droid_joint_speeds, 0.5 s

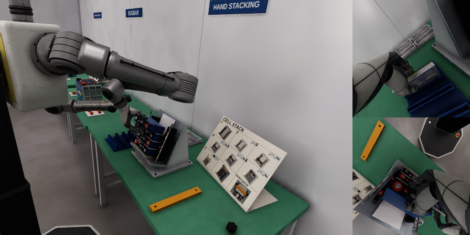R joints 60 48 -80 137 -143 101 115, 443 -189 253, 89 -26 -38, -37 10 -92, 33, tips 15 27 133, 26 76 135, 6 77 136, -11 77 131. L joints 22 20 -48 99 7 -68 41, 598 64 95, 0 0 -100, -95 30 0, 25, tips 15 -30 134, 25 -71 135, 7 -71 135, -11 -72 132. Torso joints 883. Base. Camera -228 -896 682, 74 56 -38, 62 -78 7

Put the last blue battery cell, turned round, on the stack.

[0.00, -0.01, 0.00, -0.01, 0.00, 0.03, 0.01, 0.83, 0.000, 0.000, 0.000, 0.000, 0.000, 0.000, 0.000, 0.000, 0.000, 0.000, 0.000, 0.000, 0.00, 0.00, 0.00, 0.00, 0.00, 0.00, 0.00, 0.76, 0.000, 0.000, 0.000, 0.000, 0.000, 0.000, 0.000, 0.000, 0.000, 0.000, 0.000, 0.000, 0.000, 0.000, 0.000, 0.000]
